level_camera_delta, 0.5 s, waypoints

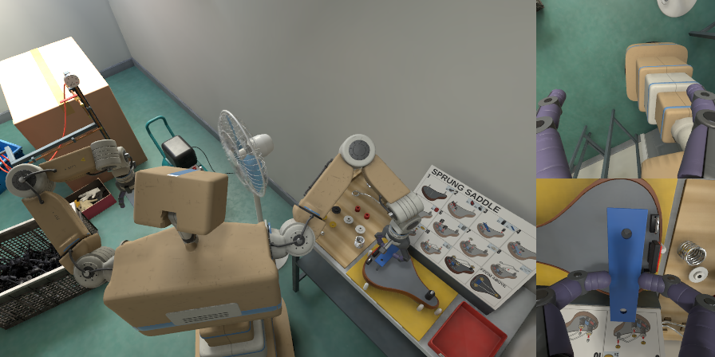R 355 1062 513, 3 100 1, -65 1 76, 26, tips 0 -22 130, 0 20 130. L -528 939 682, 0 100 0, 99 0 13, 126, tips 0 75 146, 0 -74 147. Base. Camera 1203, -5 77 63, 100 7 0

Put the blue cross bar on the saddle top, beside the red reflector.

R499508501500500499485t500506497i500491496 L500500500 B500500500
